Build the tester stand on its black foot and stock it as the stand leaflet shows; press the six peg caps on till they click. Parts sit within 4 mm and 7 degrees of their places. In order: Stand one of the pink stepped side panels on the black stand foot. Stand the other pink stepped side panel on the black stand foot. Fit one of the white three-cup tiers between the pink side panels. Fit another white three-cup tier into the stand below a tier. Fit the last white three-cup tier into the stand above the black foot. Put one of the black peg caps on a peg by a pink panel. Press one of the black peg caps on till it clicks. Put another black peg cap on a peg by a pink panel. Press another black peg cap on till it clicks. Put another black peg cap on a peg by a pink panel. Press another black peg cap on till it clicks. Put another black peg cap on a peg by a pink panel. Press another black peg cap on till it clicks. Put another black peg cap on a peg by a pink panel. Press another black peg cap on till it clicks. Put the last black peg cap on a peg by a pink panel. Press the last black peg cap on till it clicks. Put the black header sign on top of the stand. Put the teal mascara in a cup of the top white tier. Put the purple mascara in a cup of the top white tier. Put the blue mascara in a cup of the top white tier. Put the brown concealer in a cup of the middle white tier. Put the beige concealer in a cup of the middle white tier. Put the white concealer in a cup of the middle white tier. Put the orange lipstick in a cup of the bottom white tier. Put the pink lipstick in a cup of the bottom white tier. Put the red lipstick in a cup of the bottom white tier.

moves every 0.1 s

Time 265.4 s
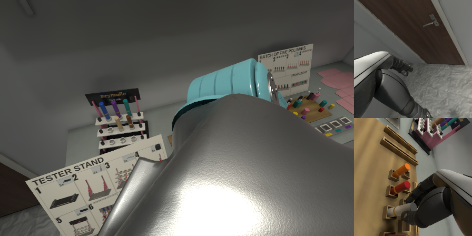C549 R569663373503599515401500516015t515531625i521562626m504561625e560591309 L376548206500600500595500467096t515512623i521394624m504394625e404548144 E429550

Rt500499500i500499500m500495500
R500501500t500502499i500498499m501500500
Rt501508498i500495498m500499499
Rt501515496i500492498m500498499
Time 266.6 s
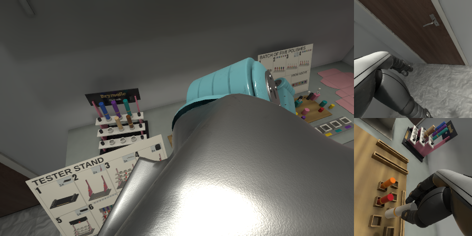C549 R563642372502599516401500513012t515533624i522560626m504560625e563591299 L376548206500600500595500467096t515512623i521394624m504394625e404548144 E429550

R464469497500494501500t502516495
R456476497500493501500m501495498
R451485497500492501500
R448491496499491501500
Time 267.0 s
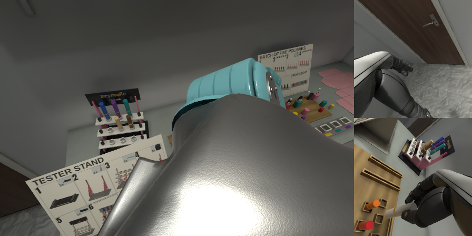C549 R546635370501599516400500503012t515533624i522560625m504560625e561594297 L376548206500600500595500467096t515512623i521394624m504394625e404548144 E429550

R446495494499491501500
R446498493500491501500
R447500492500491501500e482513502
R448501493500491501500
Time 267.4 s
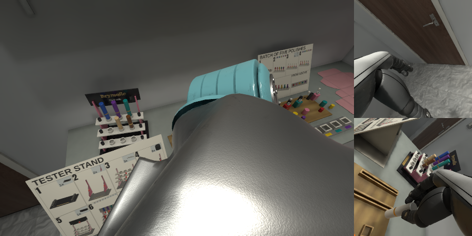C549 R523634367498599515400500490012t515533624i522560625m504560625e555598297 L376548206500600500595500467096t515512623i521394624m504394625e404548144 E429550

R446501493500491501500
R445500494500491500500
R445498494500491500500
R445496495500491501500e477507516
